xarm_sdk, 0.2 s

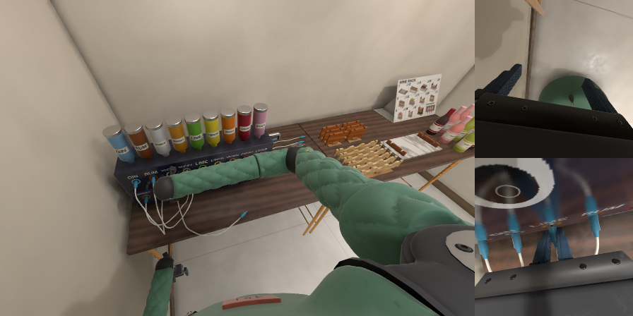R 666 119 884, 49 0 -87, 0 -100 0, 12. L 439 243 429, 0 0 -100, 0 -100 0, 110. Base. Camera 136 -22 1614, 66 -19 -72, -28 -96 0
right.set_servo_cartesian([666.4, 119.2, 883.8, 179.9, -29.6, 0.1])
right.set_gripper_position(95)
left.set_servo_cartesian([439.3, 242.6, 428.9, -180.0, 0.1, 0.0])
left.set_gripper_position(850)
base.move(0.0, 0.0, 0.0)

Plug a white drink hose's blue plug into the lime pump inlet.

right.set_servo_cartesian([673.3, 119.0, 884.2, 180.0, -30.2, 0.1])
right.set_gripper_position(3)
left.set_servo_cartesian([439.4, 242.6, 428.8, -179.9, 0.1, 0.0])
base.move(0.1, 0.0, 0.0)
